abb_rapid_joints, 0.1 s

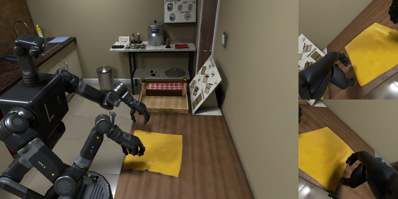R joints 43 13 -23 114 14 -107 26, 514 -136 96, 3 0 -100, 100 5 3, 48, tips 15 16 125, 24 78 125, 6 79 125, -9 40 66, -21 39 59. L joints 48 18 -33 113 22 -104 34, 511 111 93, 2 0 -100, -99 11 -2, 48, tips 15 -15 124, 24 -78 125, 7 -78 125, -10 -40 66, -22 -39 59. Torso joints 248. Base. Camera 693 -811 833, -11 84 -54, 99 10 -4
T_ROB_R: MoveAbsJ [42.8,13.1,-23.0,114.5,14.3,-107.2,25.9], vmax, fine, tool0;
T_ROB_R: g_MoveTo 47.9;
T_ROB_R: Set_thumb [15.0,15.6,124.5];
T_ROB_R: Set_index [23.6,78.4,125.3];
T_ROB_R: Set_middle [6.3,78.6,125.1];
T_ROB_R: Set_ring [-9.5,40.2,65.7];
T_ROB_R: Set_little [-21.3,39.4,59.1];
T_ROB_L: MoveAbsJ [47.8,18.4,-32.8,113.3,22.1,-104.1,34.2], vmax, fine, tool0;
T_ROB_L: g_MoveTo 48.1;
T_ROB_L: Set_thumb [15.1,-15.0,124.0];
T_ROB_L: Set_index [23.6,-78.0,125.2];
T_ROB_L: Set_middle [6.6,-78.2,125.4];
T_ROB_L: Set_ring [-9.9,-40.3,66.2];
T_ROB_L: Set_little [-21.5,-39.5,59.3];
Set_torso [248.2];
Set_base [0.0,0.0,0.0];

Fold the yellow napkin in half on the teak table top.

T_ROB_R: MoveAbsJ [40.8,13.4,-23.0,117.1,14.6,-109.5,26.6], vmax, fine, tool0;
T_ROB_R: Set_thumb [15.1,15.4,124.5];
T_ROB_R: Set_index [23.6,78.9,125.3];
T_ROB_R: Set_ring [-9.8,40.0,65.5];
T_ROB_R: Set_little [-21.2,39.5,59.1];
T_ROB_L: MoveAbsJ [46.4,18.5,-33.3,114.6,22.3,-105.1,34.6], vmax, fine, tool0;
T_ROB_L: g_MoveTo 48.3;
T_ROB_L: Set_thumb [15.2,-14.8,124.0];
T_ROB_L: Set_index [23.6,-78.2,125.2];
T_ROB_L: Set_middle [6.6,-78.3,125.4];
T_ROB_L: Set_ring [-9.9,-40.2,66.5];
T_ROB_L: Set_little [-20.9,-39.1,59.8];
Set_base [0.1,-0.1,0.0];
